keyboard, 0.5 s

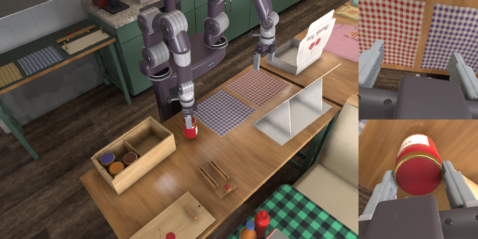R -50 962 927, 0 100 0, -5 0 -100, 67. L 343 810 1145, 0 100 0, -80 0 -61, 94. Base. Camera 1092, -7 71 70, 99 10 0

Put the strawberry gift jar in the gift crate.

R> a20 r80 s10 x9
